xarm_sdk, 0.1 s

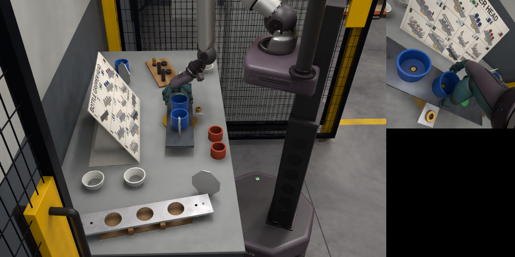R 411 122 106, -1 0 -100, 93 37 -1, 87, tips 15 -4 125, 24 98 126, 7 98 125, -10 41 65, -22 40 58. Base. Camera -118 1324 1033, 28 -72 -63, -93 -36 0
arm.set_servo_cartesian([411.0, 122.3, 106.2, -179.6, 0.0, 111.9])
arm.set_gripper_position(774)
arm.move_thumb(15.3, -4.4, 124.6)
arm.move_index(23.6, 97.8, 125.5)
arm.move_middle(6.6, 98.2, 125.4)
arm.move_ring(-9.8, 41.1, 64.7)
arm.move_little(-21.7, 39.5, 58.2)
base.move(0.0, 0.0, 0.0)

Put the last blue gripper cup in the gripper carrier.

arm.set_servo_cartesian([411.0, 122.4, 107.8, -179.6, 0.0, 111.9])
arm.set_gripper_position(779)
arm.move_thumb(15.0, -5.2, 124.4)
arm.move_index(24.4, 98.4, 125.4)
arm.move_middle(6.7, 98.2, 125.5)
arm.move_ring(-9.8, 40.1, 65.7)
arm.move_little(-21.7, 39.6, 59.1)
